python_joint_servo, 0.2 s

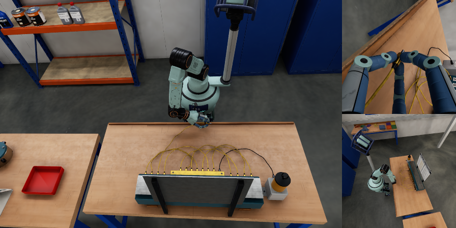R joints 27 28 134 -121 -65 69, 287 51 61, 0 84 -55, 87 27 42, 9, tips 0 -13 145, 9 5 145, -12 8 146. Torso joints 280. Base. Camera 1204 -18 1310, -62 -11 -78, -6 99 -10
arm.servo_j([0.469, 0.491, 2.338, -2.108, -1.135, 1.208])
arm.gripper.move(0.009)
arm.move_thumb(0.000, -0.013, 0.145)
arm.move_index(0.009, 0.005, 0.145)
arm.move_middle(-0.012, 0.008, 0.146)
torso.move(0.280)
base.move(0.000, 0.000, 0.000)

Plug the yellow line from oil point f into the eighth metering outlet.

arm.servo_j([0.502, 0.475, 2.292, -2.063, -1.165, 1.276])
arm.gripper.move(0.000)
arm.move_thumb(0.000, -0.010, 0.144)
arm.move_index(0.008, 0.004, 0.145)
arm.move_middle(-0.009, 0.005, 0.145)
